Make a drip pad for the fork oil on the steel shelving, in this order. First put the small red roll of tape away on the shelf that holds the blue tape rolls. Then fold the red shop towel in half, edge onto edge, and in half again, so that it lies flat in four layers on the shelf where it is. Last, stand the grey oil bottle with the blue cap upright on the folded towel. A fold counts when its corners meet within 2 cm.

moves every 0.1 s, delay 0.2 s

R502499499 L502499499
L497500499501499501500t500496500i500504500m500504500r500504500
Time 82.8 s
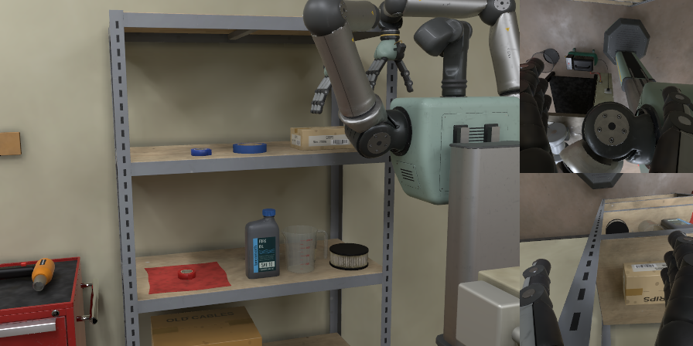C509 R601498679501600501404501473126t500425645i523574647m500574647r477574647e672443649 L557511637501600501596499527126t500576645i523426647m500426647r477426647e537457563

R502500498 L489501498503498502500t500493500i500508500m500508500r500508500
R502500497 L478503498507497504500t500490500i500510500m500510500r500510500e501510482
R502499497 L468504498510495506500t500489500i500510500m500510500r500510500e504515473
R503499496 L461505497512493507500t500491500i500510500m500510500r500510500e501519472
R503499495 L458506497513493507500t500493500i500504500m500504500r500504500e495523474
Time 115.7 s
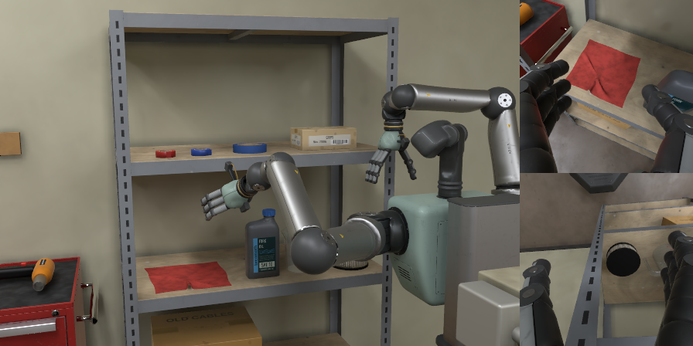C509 R604570671501600501404501473126t500425645i523574647m500574647r477574647e678511653 L468585638449550570580498560082t500551645i523452647m500452647r477451647e527585528

R501520500e499521500 L501519500e501521500
R501520499e499520499 L501519500e500520500
R502519499e499519500 L501519499e501520500
R502518499e499519499 L502518499e500520500
R501519500e499519499 L502517499e500520500
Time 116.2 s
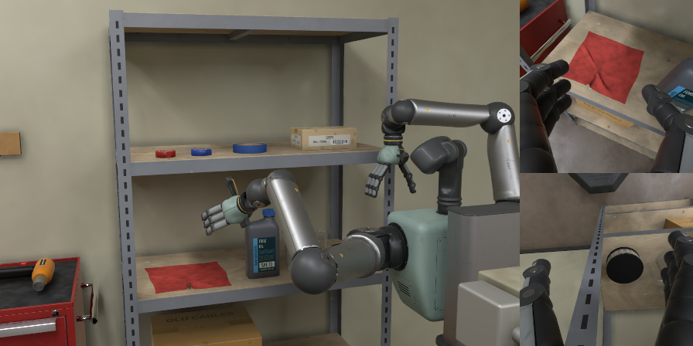C509 R604581672501600501404501473126t500425645i523574647m500574647r477574647e677522653 L468596638449550570580498560082t500551645i523452647m500452647r477451647e527596528

R501520500e499520500 L502519500e500520500
R502519499e499520500 L501518500e500520500
R502519499e499521500 L501519500e500521500
R501520500e499521499 L501519499e500521500
R501519500e498520497 L501519499e500520500
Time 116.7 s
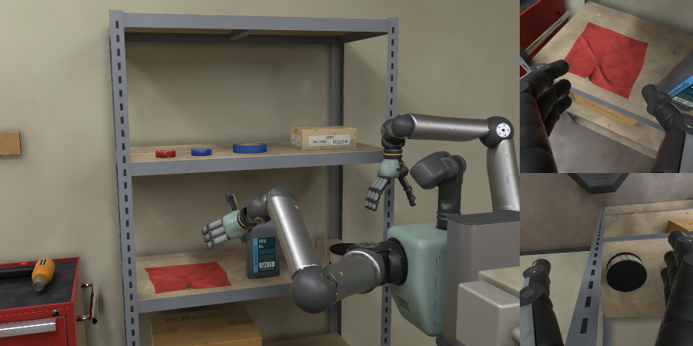C509 R604593671501600501404501473126t500425645i523574647m500574647r477574647e678535653 L468608638449550570580498560082t500551645i523452647m500452647r477451647e526609528

R502519499e499520499 L501519500e501520500
R501520499e499520500 L502519500e500521500
R501519500e499520499 L502518500e500521500
R502516500e498519495 L501515500e500518500
R502514499e496518489 L501513499e500517501
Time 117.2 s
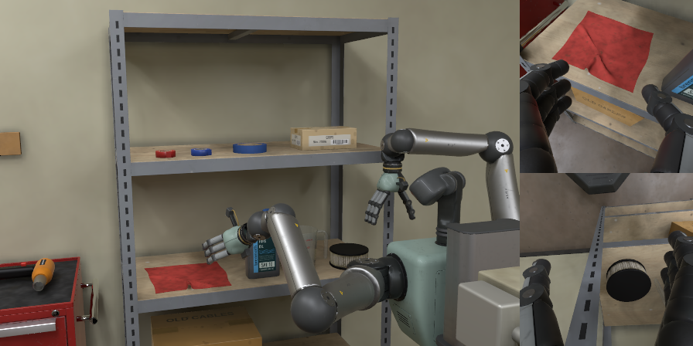C509 R604604672501600501404501473126t500425645i523574647m500574647r477574647e677546653 L468619638449550570580498560082t500551645i523452647m500452647r477451647e526620528

R501510499e496513491 L501509499e499513501
R501505499e498507497 L501505500
Re499502501 L502502500
R502501500
hold
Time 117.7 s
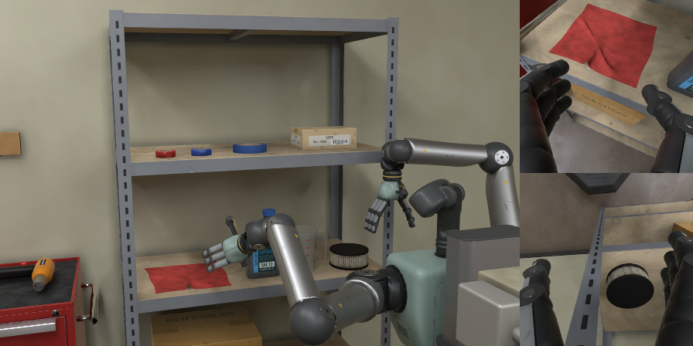C509 R604608671501600501404501473126t500425645i523574647m500574647r477574647e676552650 L468624638449550570580498560082t500551645i523452647m500452647r477451647e526625528

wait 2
Lt500501500i500497500m500498500r500498500
Lt500507501i500484500m500493501r500485500
Lt500515502i500469496m500484501r500469496
Lt500518501i500458488m500479500r500458488
Lt500516499i500464484m500482498r500463484
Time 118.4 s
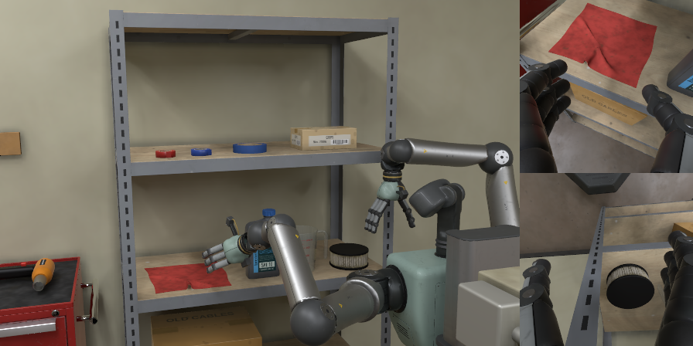C509 R604608671501600501404501473126t500425645i523574647m500574647r477574647e677552650 L468624638449550570580498560090t500554646i523442647m500447648r477442647e526626528

Li500478487
Lt500508498i500488491m500496499r500489492
Li500495496
Li500497498
L501499500505495493500
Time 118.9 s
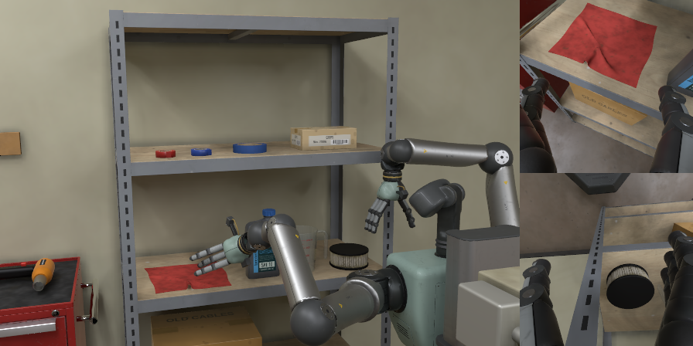C509 R604608671501600501404501473126t500425645i523574647m500574647r477574647e677552650 L468624638449550570580498560126t500572646i523400631m500427647r477399631e526626528

L501499500516485479500
L501499499524477468500
L501499499526474464500
L501499499526473463500
L501499500526473463500
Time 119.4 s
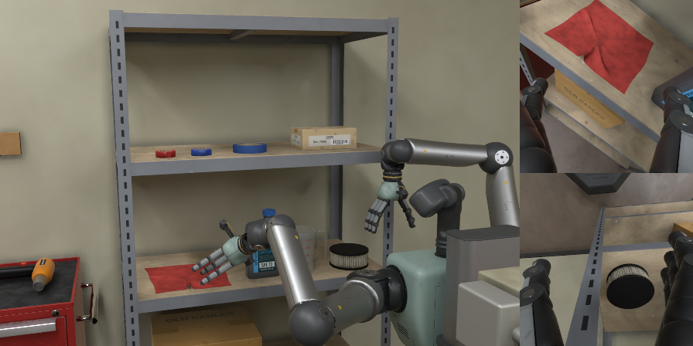C509 R604608671501600501404501473126t500425645i523574647m500574647r477574647e677552650 L468624638449550570555456571126t500576645i523397629m500426646r477399630e525627528

L501499500526474463500e492507504
L501499500526474464500
L501499499527473463500
L502498500526474464500
L502498500526474463500
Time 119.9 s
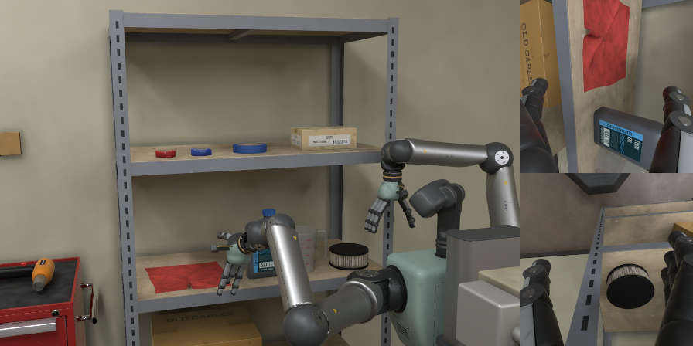C509 R604608671501600501404501473126t500425645i523574647m500574647r477574647e676552650 L468624638449550570474414544126t500576645i523397629m500426647r477399630e522630530

L501499499525474464500e505495496
L501499499526474465500
L502499499526473464500
L501499500526474464500
L500499500526474464500
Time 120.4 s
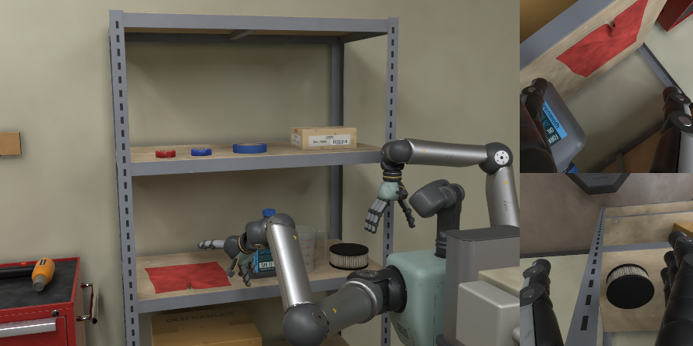C509 R604608671501600501404501473126t500425645i523574647m500574647r477574647e676553650 L468624638449550570417450476126t500576645i523397629m500426647r477399630e522630530

L501499500527474463500e503499498
L502499500526474464500e505496496
L500500502520478470500
L495502509508488484500
L487505519498495494500
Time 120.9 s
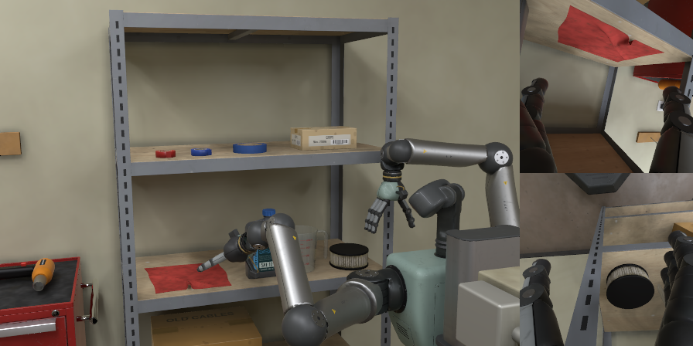C509 R604608671501600501404501473126t500425645i523574647m500574647r477574647e677552650 L468624638449551570434530431126t500576645i523397629m500426647r477399630e521629531

L480508530492497498500
L477509536490497498500
L476510537489497498500
L478509535490497498500
L481508530492497498500
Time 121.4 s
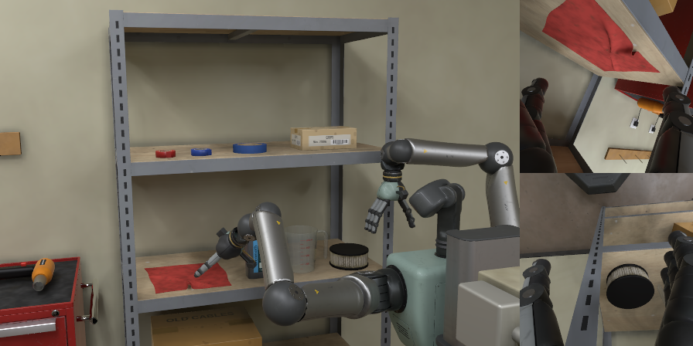C509 R604609672501600501404501473126t500425645i523574647m500574647r477574647e677552650 L458629652449562560446531422126t500576645i523397629m500426647r477399630e506615549

L485506523494497499500
L487505520494497499500e490484530
L487505520494498498500e498473527
L486506521494498498500e504466526
L485507522494498499500e507463529
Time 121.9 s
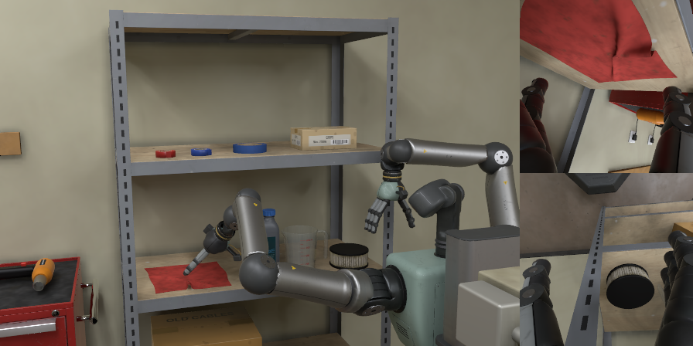C509 R604608671501600501404501473126t500425645i523574647m500574647r477574647e677552650 L449633666449572548451521416126t500576645i523397629m500426647r477399630e497609566

L485507523493498499500e509462534
L484508524493498496500e507469542
L481511525492498494500e505476553
L480514522492498491500
L484514514494499489500
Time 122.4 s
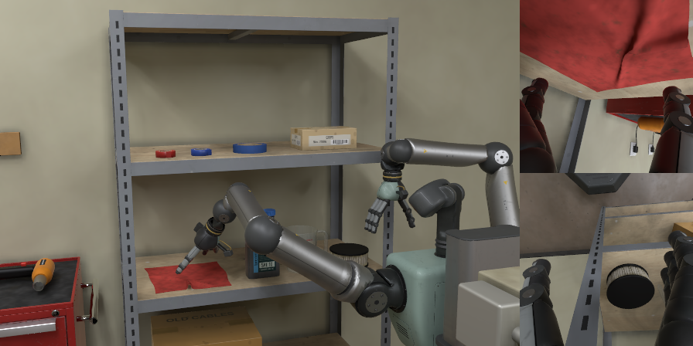C509 R604608672501600501404501473126t500425645i523574647m500574647r477574647e677552650 L440638679451580536455512412126t500576645i523397629m500426647r477399630e501589585

L488513506495500488500
L490511503496500488500
L494510502498500489500
L498509501499501491500
L500507499499501493500
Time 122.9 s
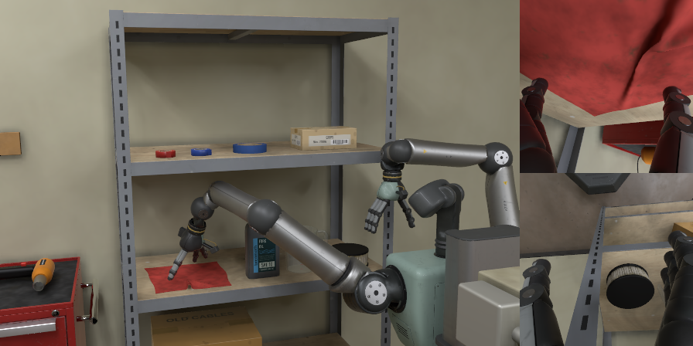C509 R604608671501600501404501473126t500425645i523574647m500574647r477574647e677552650 L431646687471593524459511410126t500576645i523397629m500426647r477399630e502586614

L500506498499500494500
L500507498499500495500
Lt500499501
Lt500498501
L500506497t500497501
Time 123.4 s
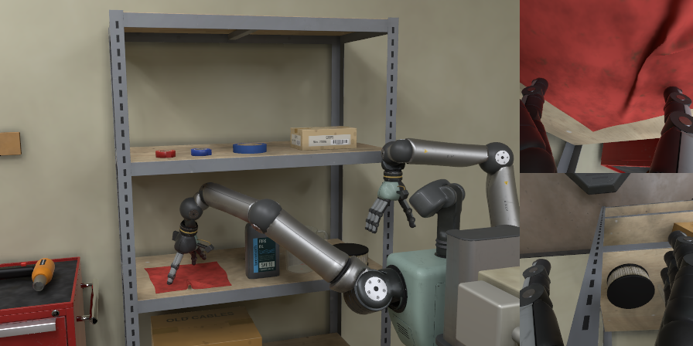C509 R604608672500600501404501473126t500425645i523574647m500574647r477574647e677552650 L431649687481596522458512410126t500577644i523397629m500426647r477399630e503588622

hold
L499506496t500497501
L497506494t500497502
L495506491
L494506489t500498501
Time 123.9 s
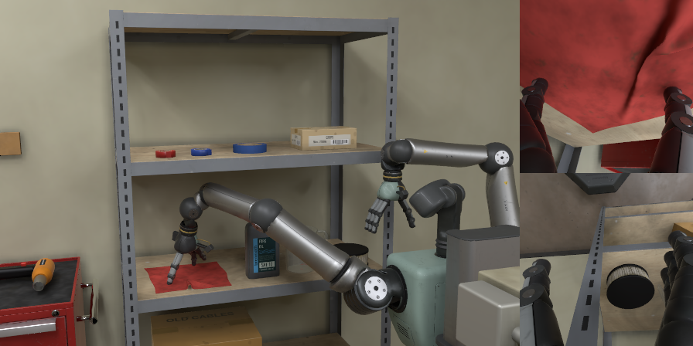C509 R604608671501600501404501473126t500425645i523574647m500574647r477574647e676552650 L431649687481596521458511410126t500576644i523397629m500426647r477399630e503588623

L493506489
L493507489
L495507492
hold
L499507496
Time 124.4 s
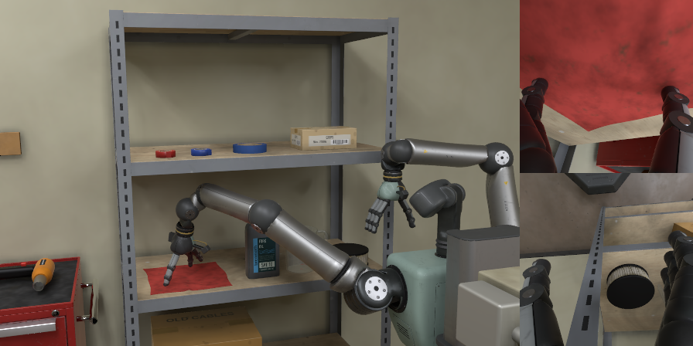C509 R604608671501600501404501473126t500425645i523574647m500574647r477574647e676552650 L428649683481596521459511410126t500574645i523397629m500426647r477399630e503588621

Lt500501500
hold
L499507497
L500507498500500499500
L500508498497500501500
L500508498496499501500
L500507499496499501500
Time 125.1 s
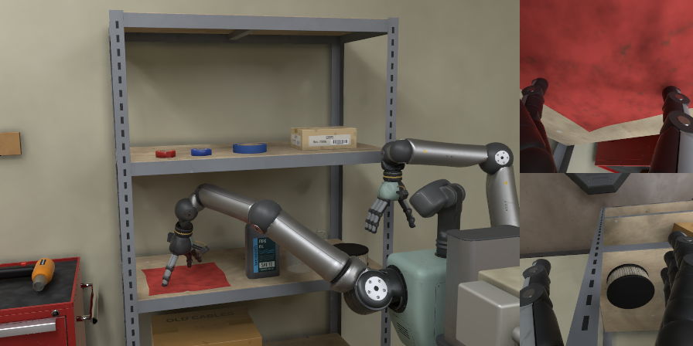C509 R604608671501600501404501473126t500425645i523574647m500574647r477574647e676553649 L427649682480596519458509410126t500576645i523397629m500426647r477399630e503588623

L501506499496500501500t500499500
L501504495498500501500
L502503490
L503503485
L504502482500500500500m500502501
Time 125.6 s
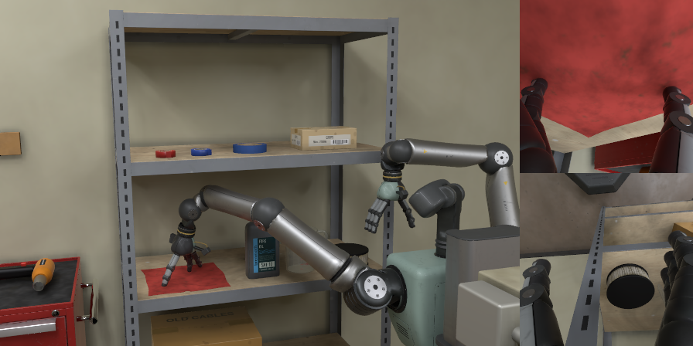C509 R604609672501600501404501473126t500425645i523574647m500574647r477574647e676552649 L427651682476597511458500409126t500576645i523397629m500424646r477399630e504587625

L504502482t500499501m500503501
L505502482
L505502482
L504502482
L503500486500500500500m500503502
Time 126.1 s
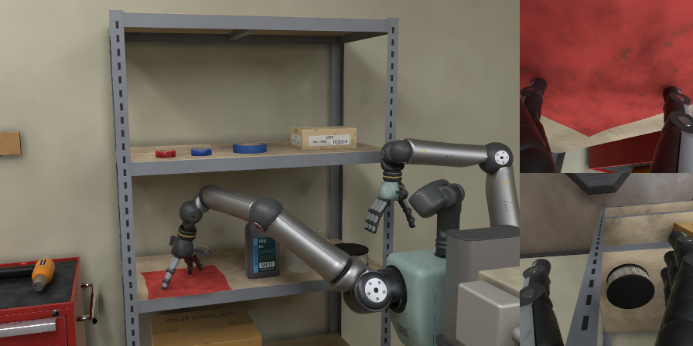C509 R604608672501600501404501473126t500425645i523574647m500574647r477574647e677552650 L429651673476597511458500409126t500576645i523397629m500425646r477399630e503585614

L502496492501500502500
L502493497502500505500
L503491499504500508500m500501500
L503491499505500510500m500499499
L503492498505500510500m500498499
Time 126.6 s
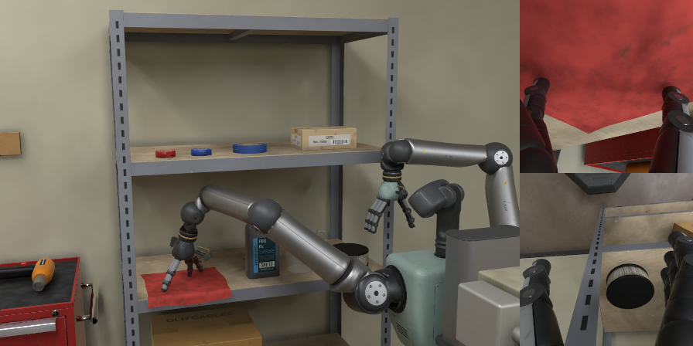C509 R604609672501600501404501473126t500425645i523574647m500574647r477574647e677552650 L429649669471595513458500409126t500575645i523397629m500428648r477399630e503584604

L502493499504500509500
L502495500503500507500
L502496500502500505500
hold
hold
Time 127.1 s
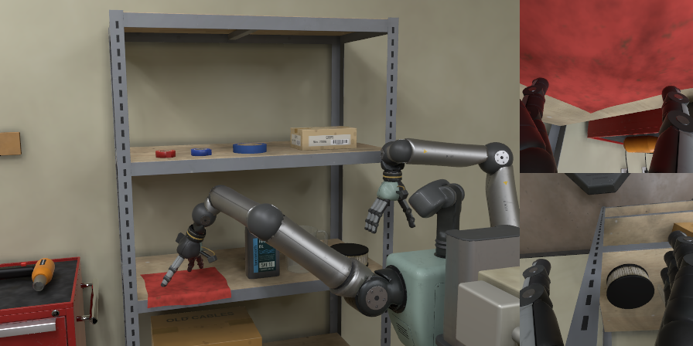C509 R604608671501600501404501473126t500425645i523574647m500574647r477574647e677552650 L430646669458589519459500409126t500575645i523397629m500426647r477399630e502585594

hold
hold
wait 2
L503497497503499500500t500499500m500501500
L505495495506498499500t500495500m500505500
L508494491510496498500t500492500m500508500
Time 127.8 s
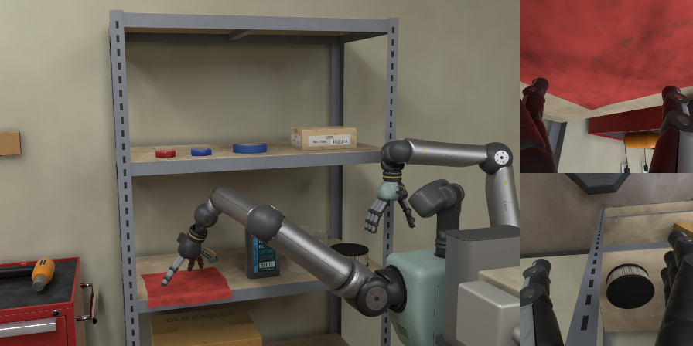C509 R604608672501600501404501473126t500425645i523574647m500574647r477574647e677552650 L430645669456587521459502409126t500575645i523397629m500426647r477399630e502586591

L510492489513495498500t500490499m500510499
L512491488514495498500t500490499m500510499e498520463
L512491488515494498500t500492499m500510499e502517463
L512491488516494498500t500493500m500510500e503520463
L513491488516494498500t500494500m500510500
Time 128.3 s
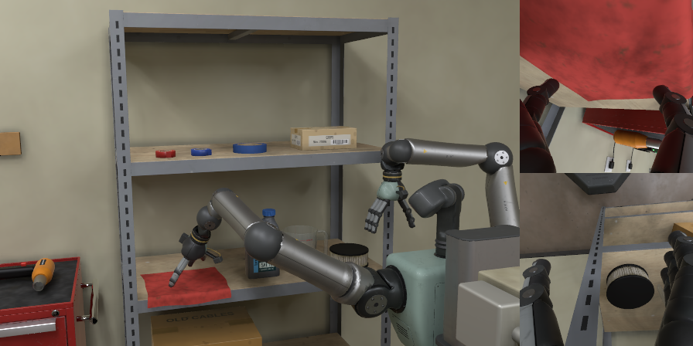C509 R604608671501600501404501473126t500425645i523574647m500574647r477574647e677552650 L434642663457582537468525409103t500562645i523397629m500442646r477399630e501595573

L512491488516494498500t500494500m500511501
L512491488515495497500t500493499m500511500
L513492488515495497500t500492499m500512500
L515493488515495496500t500492500m500512500
L518495487514496493500t500492500m500512500
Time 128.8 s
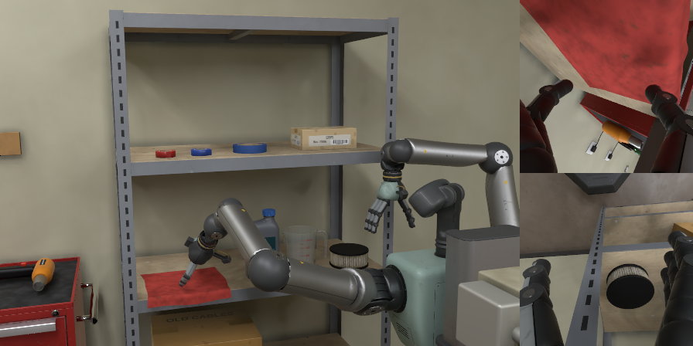C509 R604608672501600501404501473126t500425645i523574647m500574647r477574647e677552650 L441638657455570556480553418077t500552645i523397629m500458647r477399630e505608554

L521499487513498490500t500491500m500511500
L522502488512499488500t500491500m500505500
L523503489511500487500t500491500m500504500
L523503489511500487500t500490500
L523503489511500487500t500489500e511529483
